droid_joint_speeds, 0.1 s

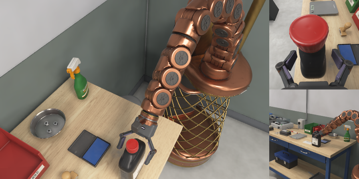R joints 52 10 10 25 29 1 -53, 453 -578 1029, 54 -54 -64, -71 -71 0, 96. Torso joints 579. Camera 718 -639 1706, -62 16 -77, 26 97 0

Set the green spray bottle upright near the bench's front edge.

[0.13, -0.11, -0.03, 0.08, -0.02, 0.00, 0.02, 0.00, -0.001]
